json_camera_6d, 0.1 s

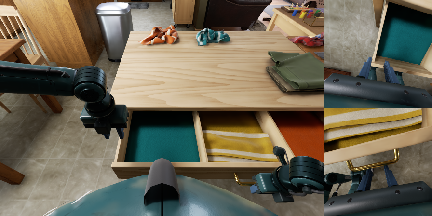R 328 272 517, 0 60 80, 100 0 0, 34. L -150 84 489, 0 64 77, 100 0 0, 34. Base. Head 0 48. Camera 1280, 0 -67 -74
{"right": {"position": [0.328, 0.272, 0.517], "rotation": [0.003, -0.803, 0.596, 1.000, 0.002, -0.003], "gripper": 0.034}, "left": {"position": [-0.150, 0.084, 0.489], "rotation": [-0.002, -0.768, 0.640, 1.000, -0.002, 0.002], "gripper": 0.034}, "base": [0.000, 0.000, 0.000], "head": [0.001, 0.837]}

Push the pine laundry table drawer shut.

{"right": {"position": [0.327, 0.264, 0.525], "rotation": [0.003, -0.813, 0.582, 1.000, 0.002, -0.003], "gripper": 0.034}, "left": {"position": [-0.150, 0.084, 0.489], "rotation": [-0.004, -0.768, 0.640, 1.000, -0.003, 0.003], "gripper": 0.034}, "base": [0.000, 0.000, 0.000], "head": [0.002, 0.837]}
